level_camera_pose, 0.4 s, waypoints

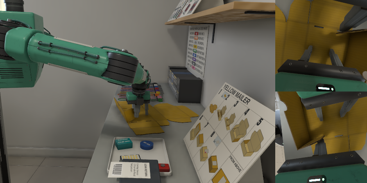R 7 413 1112, -5 99 16, 96 1 27, 0. L 31 439 1202, 10 94 -34, -96 0 -28, 58. Base. Camera 457, 1 25 97, 100 -3 0
R502603528495599516596501527000 L508610550510594466404500472058 B500500500

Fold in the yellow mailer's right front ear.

R497606535495599516596500527000 L507613550510594467404500473060
